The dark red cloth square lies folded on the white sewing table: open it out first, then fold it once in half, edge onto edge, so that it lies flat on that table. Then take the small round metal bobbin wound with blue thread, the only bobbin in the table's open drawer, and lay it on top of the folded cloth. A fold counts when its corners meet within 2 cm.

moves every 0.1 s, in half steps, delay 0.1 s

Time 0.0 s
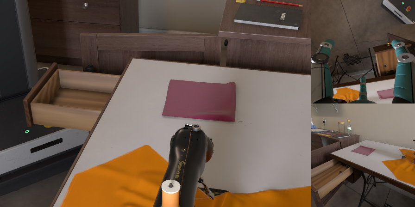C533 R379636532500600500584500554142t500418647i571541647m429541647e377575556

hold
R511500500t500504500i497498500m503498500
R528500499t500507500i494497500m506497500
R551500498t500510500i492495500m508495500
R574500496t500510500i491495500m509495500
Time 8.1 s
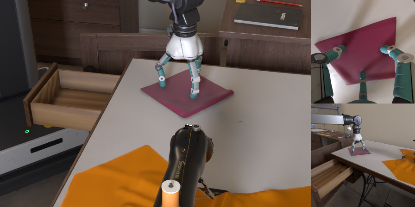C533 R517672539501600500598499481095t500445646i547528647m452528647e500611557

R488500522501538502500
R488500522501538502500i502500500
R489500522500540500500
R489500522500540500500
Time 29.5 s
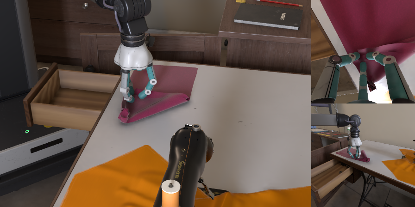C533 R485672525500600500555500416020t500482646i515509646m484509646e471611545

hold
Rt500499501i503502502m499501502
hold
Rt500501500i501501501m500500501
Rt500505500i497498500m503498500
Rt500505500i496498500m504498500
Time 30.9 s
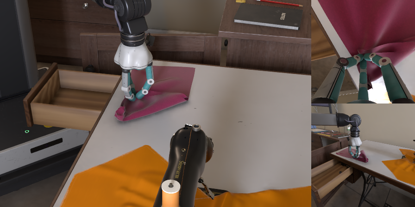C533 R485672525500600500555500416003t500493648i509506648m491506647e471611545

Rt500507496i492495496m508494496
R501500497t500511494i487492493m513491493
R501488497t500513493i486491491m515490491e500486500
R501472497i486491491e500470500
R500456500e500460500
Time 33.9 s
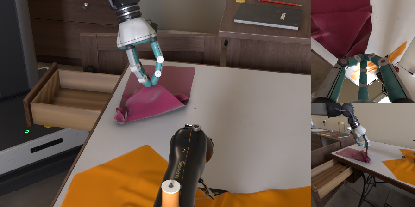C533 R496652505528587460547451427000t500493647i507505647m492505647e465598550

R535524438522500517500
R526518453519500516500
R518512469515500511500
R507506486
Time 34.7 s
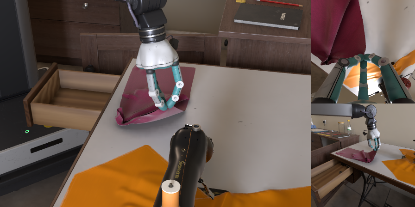C533 R504657491517596476552471420000t500494648i507505647m492506647e480598526

R500504500
R500518500e502518499
R500536500e501534497
R500546500e501544497
R500544500e501544497
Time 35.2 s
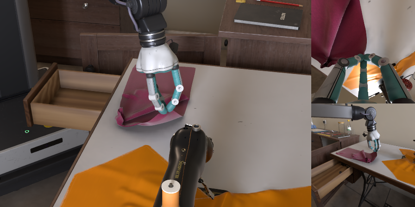C533 R504662491517596476552471420000t500494648i507505647m492506647e480605526

R500534500e501534497
R500516500
hold
R500498500
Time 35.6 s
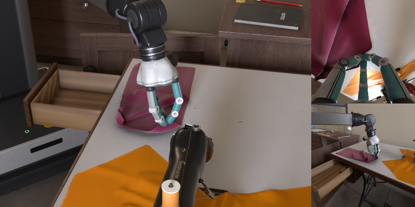C533 R504668491517596476552471420000t500494648i507505647m492506647e480609526

hold
hold
R507500486
R515502472
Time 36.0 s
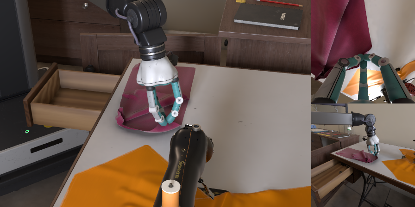C533 R505668490517596476552471420000t500494648i507505647m492506647e481609525

R518502469
R515500472
R510498483
hold
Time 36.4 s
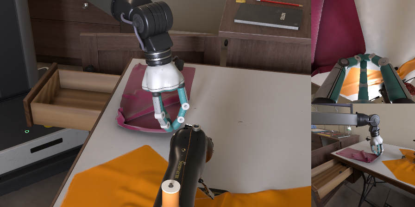C533 R508668484517596476552471420000t500494648i507505647m492506647e484609519

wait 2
Rt500506497
Rt500500498i499498498m502498497
Rt500489499i508504500m492503499
Rt500482499i515507500m486507499
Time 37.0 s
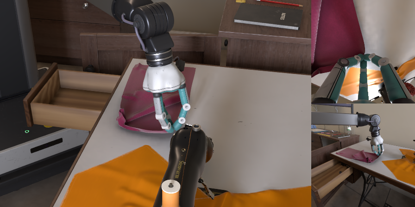C533 R508668484517596476552471420002t500493647i508505646m492506646e484609519

Rt500483500i514508501m486508501
Rm491505501
hold
hold
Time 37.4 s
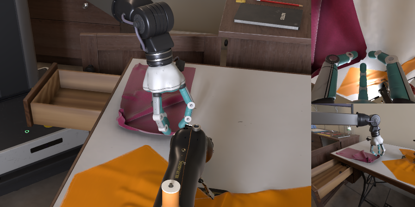C533 R508668484517596476552471420033t500475646i521512647m479512647e484609519

hold
R500488500e501488497
R500472500e501472497
R498458501e500460500
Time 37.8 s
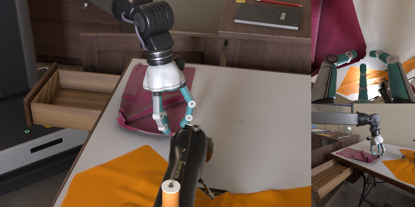C533 R508665484517596476552471420036t500474647i522513647m478513647e484606519

R500456500e500456500
R500462500e501462497
R500480500e502478499
hold
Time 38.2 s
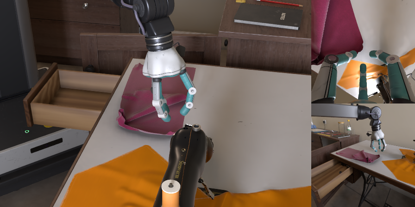C533 R508658484517596476552471420036t500474647i522513647m478513647e484599519

hold
R496502517503500501500t500498500i502501500m498501500
R494502537506500504500t500494500i505503500m495503500
R489504563507500506500t500491500i508504500m492505500
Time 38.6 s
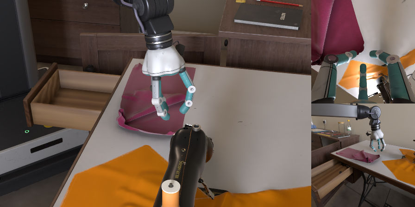C533 R507658488515596478553474419040t500472647i524514647m476514647e484599522

R485504580509500507500t500490500i509505500m490506500
R482506594511500506500t500489500i510505500m490506500
R483506600512500508500t500489500i510506500m490506500
R482506603512500508500t500490500i509505500m491505500
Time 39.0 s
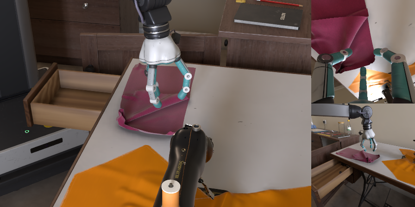C533 R504660505511598484554481418063t500460647i534519647m466520647e483599532

R481504601512500508500t500494500
R482502603512500508500
R483502602512500508500
R482502594512500508500
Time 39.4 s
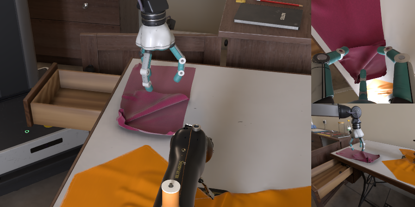C533 R500660527505600493554491417079t500452647i541523647m459524647e482599549

R485502584510500509500
R487502564509500505500
R491500542506500504500
R496500521
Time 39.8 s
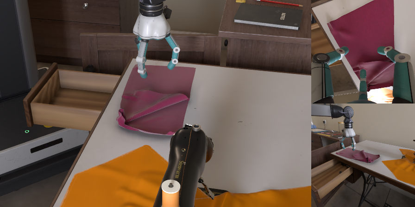C533 R496661545500600500555500416079t500452647i541524647m459524647e480599564

hold
R500500500
hold
R500502500
R500510500e499512498
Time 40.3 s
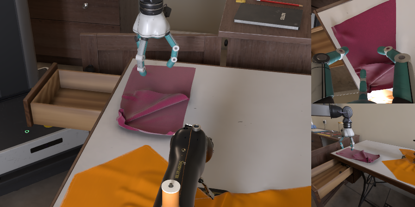C533 R496661546500600500555500416079t500452647i541524647m459524647e480599564

R500526500e499526498
R500540500e499538498
R500546500e499544498
R500538500e499538498
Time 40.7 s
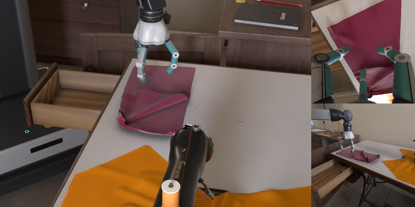C533 R496667546500600500555500416079t500452647i541524647m459524647e480604564

R500520500e499520498
hold
hold
hold
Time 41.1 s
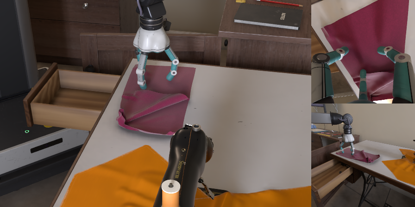C533 R496671546500600500555500416079t500452647i541524647m459524647e480609564

hold
R500502500
R500506500
R500508500
R500508500
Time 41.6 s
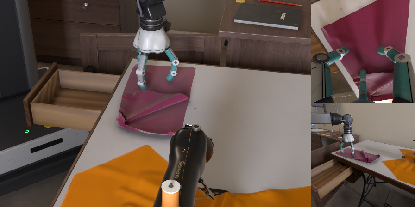C533 R496672546500600500555500416079t500452647i541524647m459524647e480610564

R500508500
R500508500
R500500500e500498500
hold
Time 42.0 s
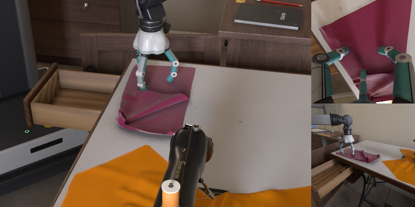C533 R496672546500600499555499416080t500453646i541524646m458525646e480611564

hold
Ri501501500
hold
R508500499
R524500496
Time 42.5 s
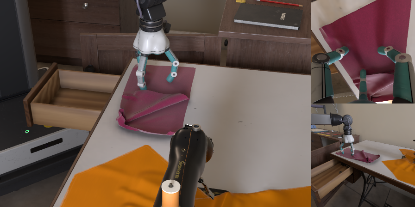C533 R496672546500600500555500416080t500452647i541524646m458524647e481611564

R545500494
R560500493
R570500491
R572500492
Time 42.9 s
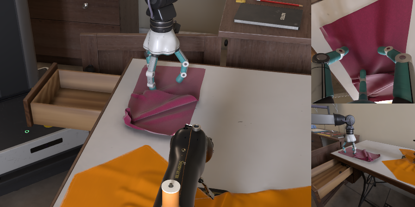C533 R504672545500600500555500416080t500452647i541524646m458524647e488611563

R572500492
R572500492
R574500491
R572500492
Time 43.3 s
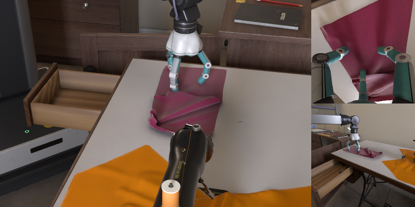C533 R520672543499600500555500416080t500452647i541524646m458524647e503611561

R572500492i502501501
R572500492m501501500
R566500492
R553500493
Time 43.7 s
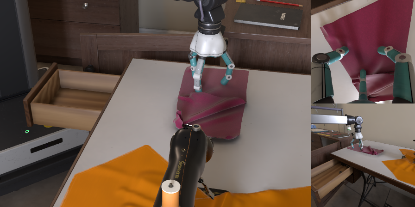C533 R537672541500600500555500416080t500452647i541524647m458524647e520611558

R537500496
R519500499
hold
hold
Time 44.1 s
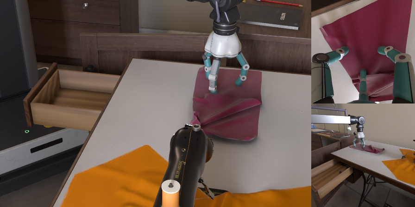C533 R543672540500600500555500416080t500452647i541524647m459524647e525611557

hold
R500490500i502501500e501490497
R500474500e503474497
R500460500i500501500e503460497
R500456500i499500500m500499500e501458497
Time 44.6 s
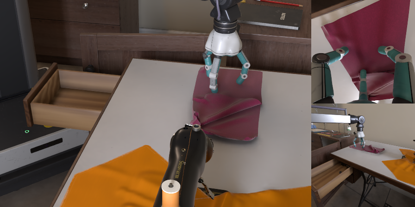C533 R543669540500600500555500416081t500452647i543525647m459525647e525606557

R500462500i499499500e501462497
R500476500e501476497
hold
hold
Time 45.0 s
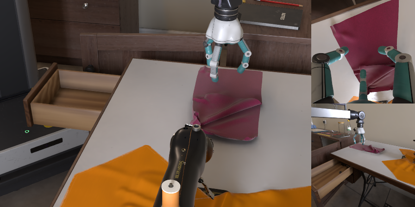C533 R543662540500600500555500416081t500452647i542524647m459524647e525600557

hold
hold
R493500488t500502500i498499500m502499500
R483500475t500506500i495497500m505497500
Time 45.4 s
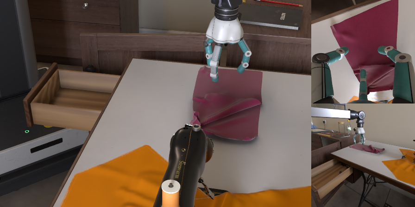C533 R543662540500600500555500416080t500452647i542524647m459524647e525601557

R476500462499500498500t500509500i492496500m508496500
R473500459t500510500i491495500m509495500
R471500460499500498500t500511500i490495500m510494500
R481500475t500511500i490494500m510494500
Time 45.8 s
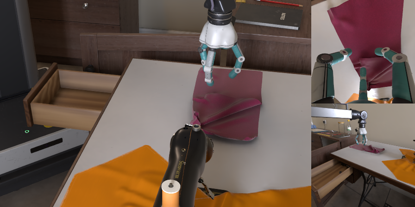C533 R537662531501600499555499416057t500464647i532519647m468518647e519601549

R494500492t500511500i490494500m510494500
Rt500511500i490494500m510494500
Rt500505500i490494500m509495500
Rt500505500i494497500m505497500
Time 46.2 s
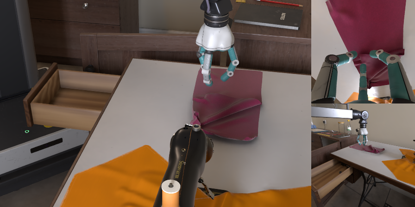C533 R536662530501600499555499416033t500476647i522513647m479512647e518601548

Rt500502500i497498499m502499499
R499500498497500499500t500506498i495497497m505497497
R494500490497500497500t500501500i499499500m501500500
R490500480496500495500i499499500m500500501
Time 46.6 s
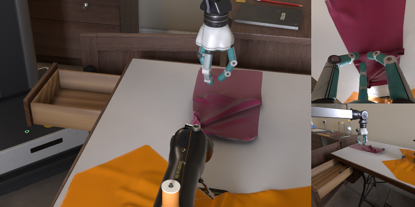C533 R536662529502600498555497416020t500481646i515509646m484509645e517601548

R488500477494500496500t500503499i496498498m503498499
R491500482494500496500t500500501i501501500m499500500
R496500491t500500501i501501501m499500501
hold
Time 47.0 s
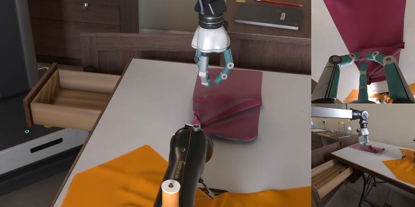C533 R534662525505600495555493416021t500481647i515509646m484509646e514601546

hold
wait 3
R500506500
R500518500e499518498
R500530500e497530499
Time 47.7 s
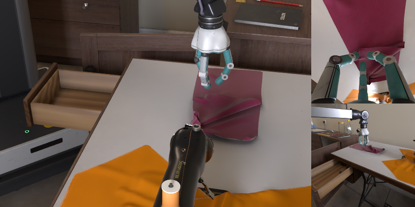C533 R534663525505600495555493416022t500481647i516510647m483510647e514602546

R500532500e497532499
R498522501e497522499
hold
R500500500
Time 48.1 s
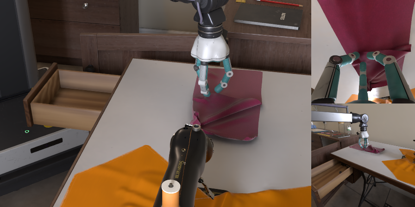C533 R534669525505600495555493416022t500481647i516510647m483510647e514607546

hold
hold
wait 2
R500502500
R500504500
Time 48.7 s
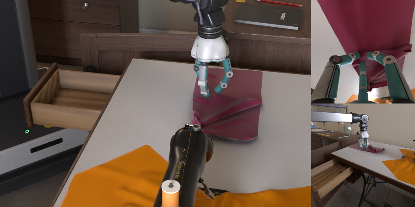C533 R534668525505600495555493416022t500481647i516510647m483510647e514607546

R500504500
R500506500
R500506500
R500508500
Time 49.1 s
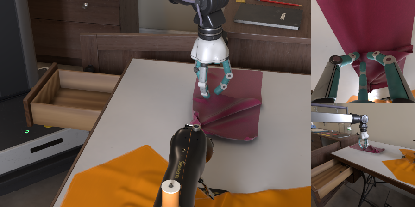C533 R534670525505600495555493416022t500481647i516510647m483510647e514608546

R500508500
R500510500
R500510500
R500510500
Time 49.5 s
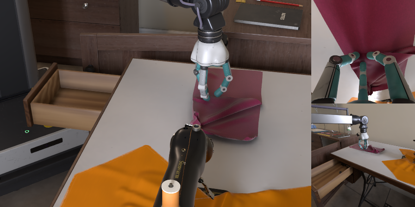C533 R534671525505600495555493416022t500481647i516510647m483510647e514610546

R500500500
hold
hold
Rt500498500
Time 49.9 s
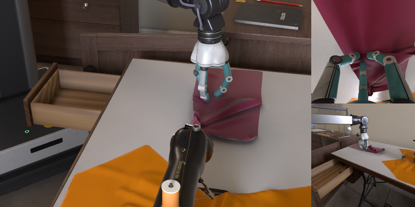C533 R534672525505600495555493416022t500481646i516510647m483509647e514610546

hold
Rt500499500m501500500
Rt500504500i497498500m504498500
Ri496497500m505497500
Rt500505500i495497500m505497500
Rt500505500i495497500m506497499
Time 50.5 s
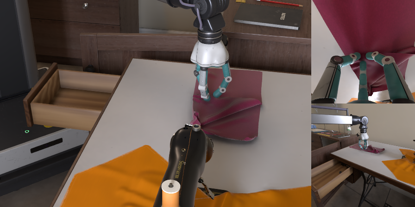C533 R534672525505600495555493416014t500485647i513507647m487507647e514610546

Rt500505500i495497500m506497499
Rt500505500i495497500m505497500
Rt500505500i495497500m504497500
Rt500505500i495497500m505497500
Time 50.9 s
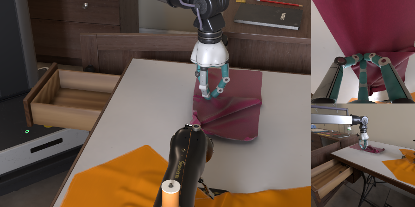C533 R534672525505600495555493416003t500490647i508505647m492504647e514610546

Rt500505500i494497499m506497499
Rt500506499i493496498m507496499
Rt500504499i495498498m504498498
R500496500t500507497i490494495m509495495
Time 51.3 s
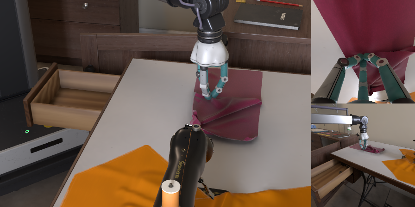C533 R534671525505600494555493416000t500492648i508504649m494504649e514610546

R500484500t500509495i487493493m511494493e500482500
R500464500m511494494e500468500
R500450500i488493493e500456500
R500444500t500508496e500454500
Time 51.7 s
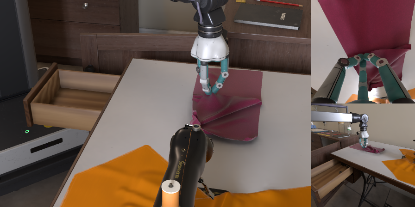C533 R534667525505600495555493416000t500494647i507505649m494503648e514607546

R500446500e500456500
R500454500e502456499
R500468500e502468499
hold
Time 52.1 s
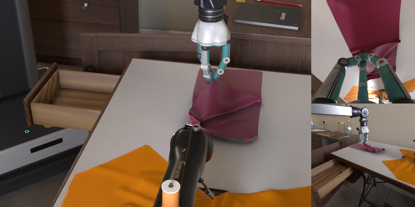C533 R534656525505600495555493416000t500494647i507505649m494503649e514595546

hold
hold
hold
hold
R490498506494500496500
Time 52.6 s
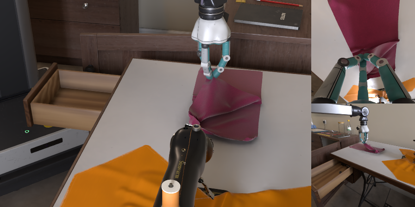C533 R534656525505600495555493416000t500494647i507505649m494503649e514595546

R476496514487500490500
R458492524481500484500
R445488529475500482500
R434484534475500480500
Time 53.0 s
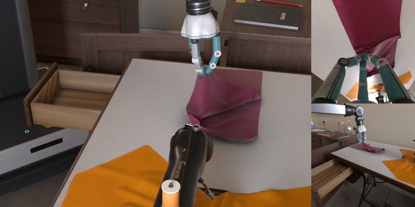C533 R526655529514597482553477419000t500494647i507505649m494503649e500595559

R426482537477500481500
R421488534485500489500
R419494529
R419502518501500502500
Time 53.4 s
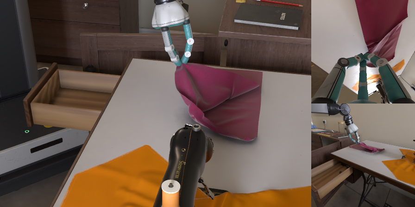C533 R510652536523593471550463422000t500494647i507505649m494503649e479595573

R418504510506500504500
R418506495509500505500
R418508480510500509500
R426510461513500510500
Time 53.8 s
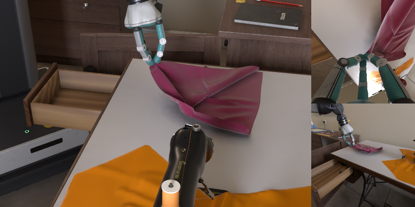C533 R494653537520595475552468421000t500494647i507505649m494503649e468595572

R437510446513500512500
R447510433514500514500
R453508428516500513500
R460506423515500511500
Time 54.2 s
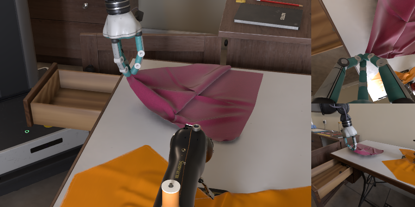C533 R481655525512598485554481418000t500494647i507505649m494503649e460595558

R463506420513502512500
R468504422513502512500
R474502426513500512500
R479500439510500509500
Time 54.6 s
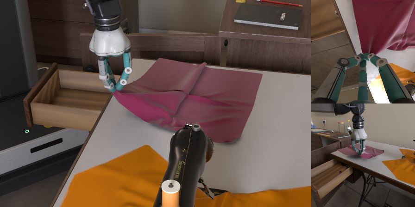C533 R472656507503600497554496416000t500494647i507504649m494503649e458595530

R487500458507500506500
R492500480
hold
hold
